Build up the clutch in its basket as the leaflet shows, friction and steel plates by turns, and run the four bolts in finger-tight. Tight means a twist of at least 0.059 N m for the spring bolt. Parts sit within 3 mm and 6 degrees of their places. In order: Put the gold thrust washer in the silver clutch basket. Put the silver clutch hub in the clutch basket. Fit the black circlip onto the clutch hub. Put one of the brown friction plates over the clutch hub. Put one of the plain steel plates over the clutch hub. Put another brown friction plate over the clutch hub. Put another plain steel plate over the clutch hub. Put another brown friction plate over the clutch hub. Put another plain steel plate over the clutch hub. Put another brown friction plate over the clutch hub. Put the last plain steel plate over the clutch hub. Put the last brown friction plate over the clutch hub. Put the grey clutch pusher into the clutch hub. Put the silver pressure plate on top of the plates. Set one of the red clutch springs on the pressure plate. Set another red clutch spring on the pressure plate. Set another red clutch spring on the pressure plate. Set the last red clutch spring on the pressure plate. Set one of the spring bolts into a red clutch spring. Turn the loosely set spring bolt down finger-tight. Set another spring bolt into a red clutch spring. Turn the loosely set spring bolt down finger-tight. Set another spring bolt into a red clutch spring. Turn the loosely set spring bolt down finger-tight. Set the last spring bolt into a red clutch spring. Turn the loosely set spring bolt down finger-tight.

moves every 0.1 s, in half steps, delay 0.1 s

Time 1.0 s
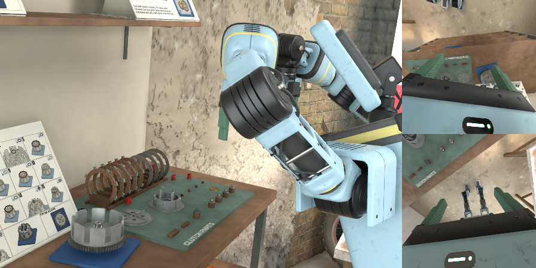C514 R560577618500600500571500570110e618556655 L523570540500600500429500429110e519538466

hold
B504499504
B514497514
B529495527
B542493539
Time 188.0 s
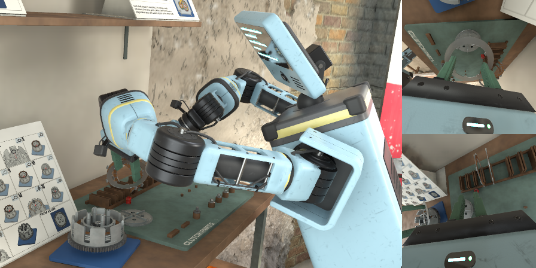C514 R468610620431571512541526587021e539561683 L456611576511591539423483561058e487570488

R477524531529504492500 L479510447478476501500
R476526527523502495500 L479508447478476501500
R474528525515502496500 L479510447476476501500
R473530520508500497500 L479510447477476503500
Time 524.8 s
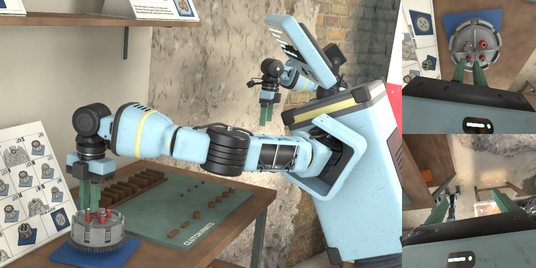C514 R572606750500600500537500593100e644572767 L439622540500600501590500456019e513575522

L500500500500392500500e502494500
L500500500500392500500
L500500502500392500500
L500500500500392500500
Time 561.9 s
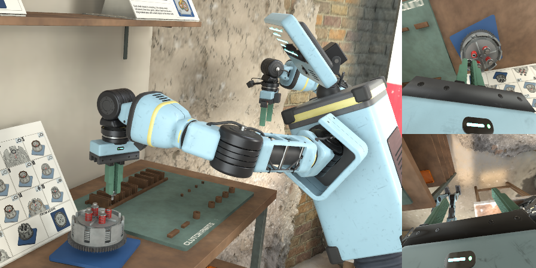C514 R572606750500600500537501593100e644572767 L451615549500600500423500436009e519573516

L494514490500496500500
L496512496
hold
L500502500
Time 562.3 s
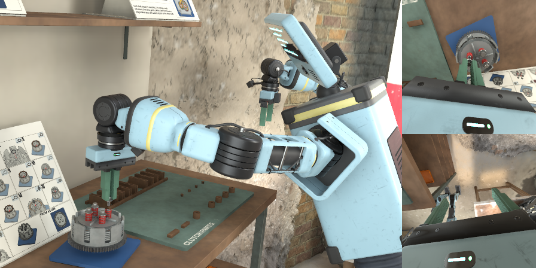C514 R572606750500600500537501593100e644572767 L449617547500600500425500434009e519574516

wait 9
L500502500
hold
L500504498
L500504498
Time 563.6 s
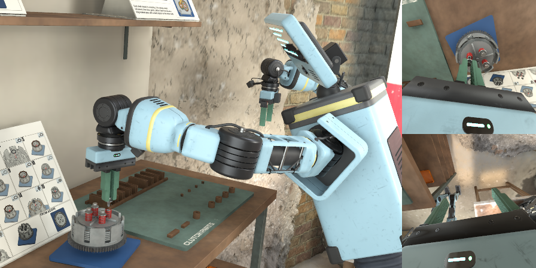C514 R572606750500600500537501593100e644572767 L449618547500600500425500434009e519574516

L500506500
L502506500
L502506500
L500506500
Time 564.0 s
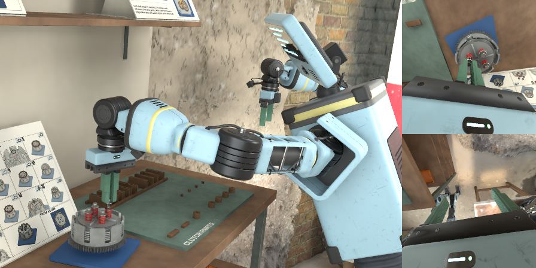C514 R572606750500600500537501593100e644572767 L449619547500600500425500434009e519574516

L500506500
L500504500
hold
hold
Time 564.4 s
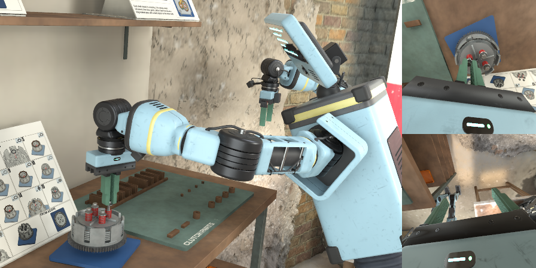C514 R572606750500600500537501593100e644572767 L449620547500600500425500434009e519575516

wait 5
L500502500
hold
L498504500
L498504500
L500504502
hold
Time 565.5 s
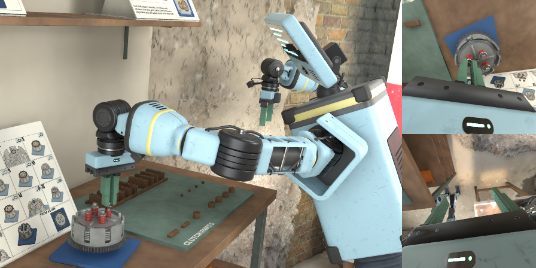C514 R572606750500600500537501593100e644572767 L449621547501600500425500434009e519575516

L500504500
L500504500
L500504500
hold
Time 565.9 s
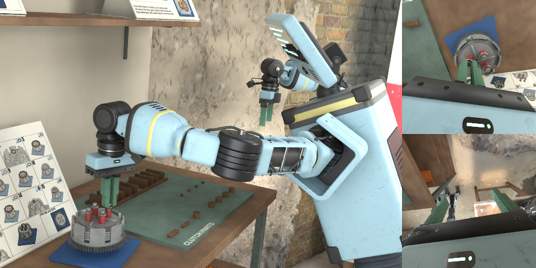C514 R572606750500600500537501593100e644572767 L449621547500600500425500434009e519575516

hold
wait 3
L500502500
hold
L500504500
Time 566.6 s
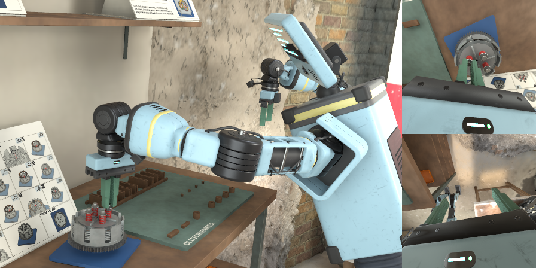C514 R572606750500600500537501593100e644572767 L449622547500600500425500434009e519575516

hold
L500506500
hold
L498508502
hold
hold
L500508500
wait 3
L500506498500504500500e502494500
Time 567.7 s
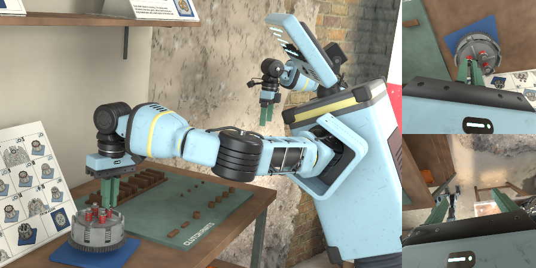C514 R572606750500600500537501593100e644572767 L449622547500600500425500434009e519575516

L500506498500520500500
L498506500500542498500
L498506500500570498500
L500506500500590500500
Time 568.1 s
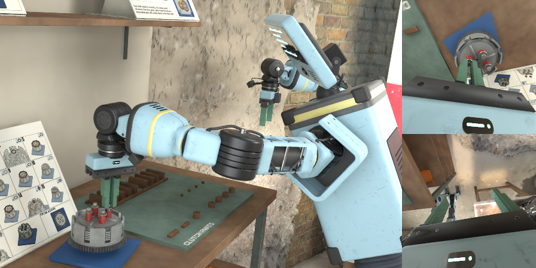C514 R572606750500600500537501593100e644573767 L449622547500600500416500446009e519574516

L500506500500598500500
L500506500500602500500
L500506500500602500500e502498498
L500506500500602500500
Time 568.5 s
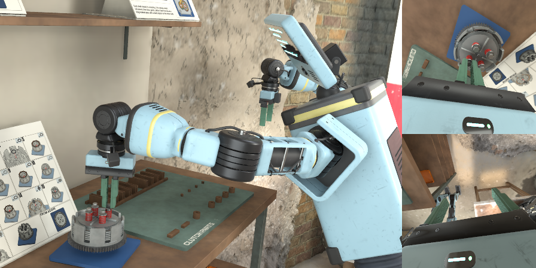C514 R572606750500600500537501593100e644573767 L449622547500600500400500503009e519575516

L500506500500602500500
L500506500500600500500
L502506498500600500500
L502506498500602500500e502498500
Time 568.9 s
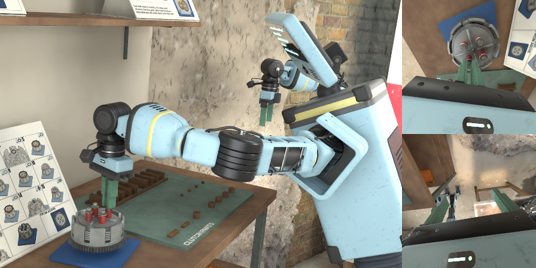C514 R572606750500600499537501593100e644572767 L449622547499600500436500577009e519575516

L500506498500602498500
L500506498498600498500
L500506498500600500500
L502506498500602500500
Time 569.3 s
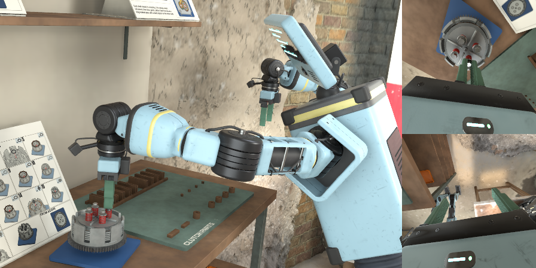C514 R572606750500600500537501593100e644573767 L449622547500600500506500600009e519575516

L502504498500600500500
L500504498500600500500e500496500
L500504498500602500500
L500504498498602500500
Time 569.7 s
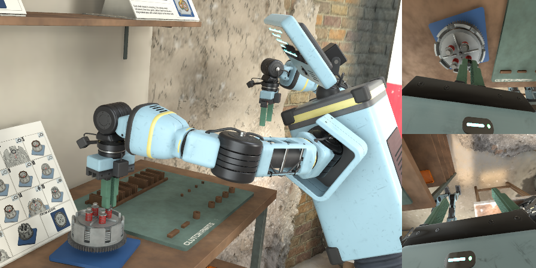C514 R572606750500600499537501593100e644572767 L449622547499600501572500569009e519575515

L500504498498600500500
L500504498500600500500
L500504498500600500500
L500504498500600500500e502496500
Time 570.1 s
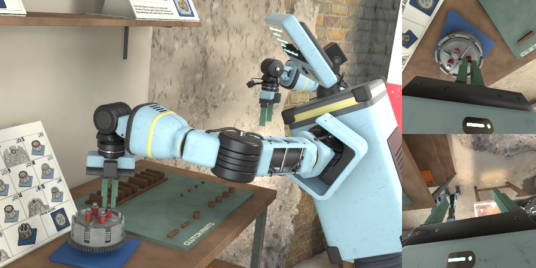C514 R572606750500600499537501593100e644572767 L449622547500600501600500500009e519576515

L500504498498600500500
L500504498498600500500
L500504498500600500500
L500504498500600498500
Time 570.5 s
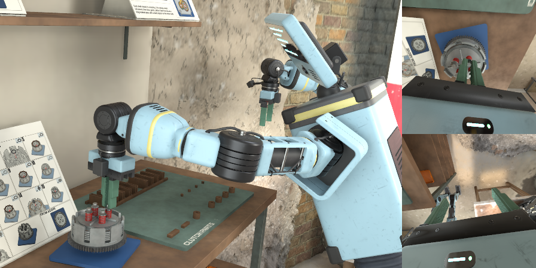C514 R572606750500600499537501593100e644572767 L449622547500600500574500432009e519576515

L500504498500600500500
L500504498500596500500e502496500
L500504498500580500500
L500504498498558500500
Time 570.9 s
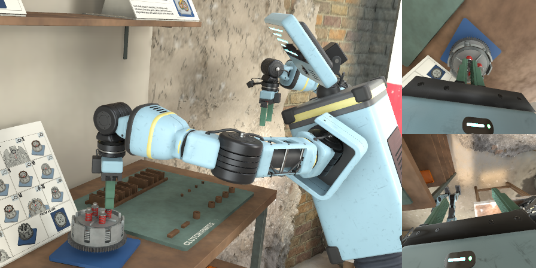C514 R572606750500600499537501593100e644572767 L449622547500600501518501402009e519576515

L500504498498530500500
L498504498500510500500
hold
hold
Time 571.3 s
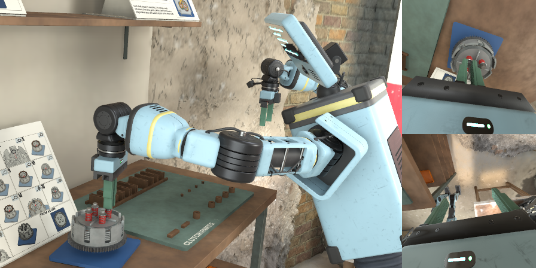C514 R572606750500600499537501593100e644572767 L449622547500600500481500402009e519576515

L500502498500498500514
L500500498500496500510
L498500500500476500500
L500498500500452500500
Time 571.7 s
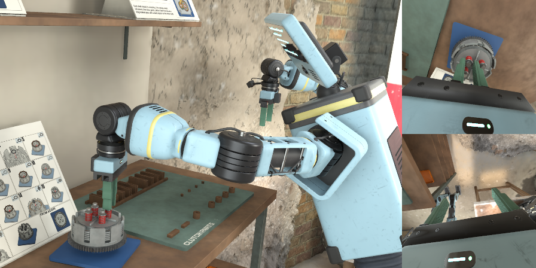C514 R572606750500600500537501593100e644572767 L449622547500600500482500402022e520576515

L500500500500426500500
L500500500500404500500
L500500500500394500500
L500500500500392500500e500494502
